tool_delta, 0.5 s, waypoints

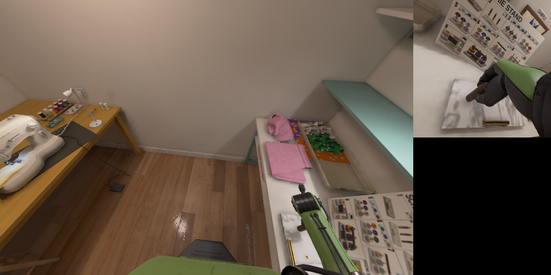R 448 714 117, 0 100 0, 89 0 -46, 17, tips 16 31 124, 24 64 125, 7 63 125, -10 43 56. Base. Head 5 48. Camera 1576, 0 74 67, 100 0 0

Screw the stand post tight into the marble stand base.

R499500500500500505504t500497500i499503500m499503500r500500500 B500500500 E500501
